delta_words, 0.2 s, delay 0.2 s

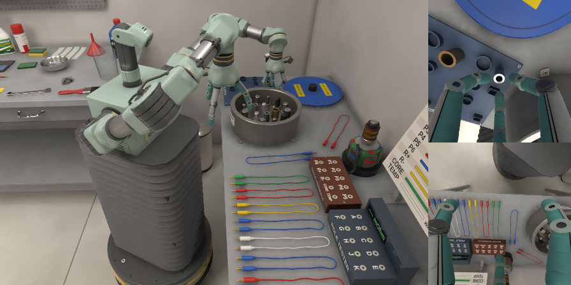R 15 544 853, 0 100 0, 45 0 89, 142, tips 0 -82 147, 71 41 147, -71 41 147. L 265 782 1400, 0 100 0, 85 0 -53, 36, tips 0 26 147, 22 -13 146, -23 -13 146. Base. Camera 1707, -2 63 78, 100 2 0

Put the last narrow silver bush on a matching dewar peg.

R right 0 tipaway 0 L left 1 down 18 away 2 open 1t500500500i500500500m500500500 B500500500
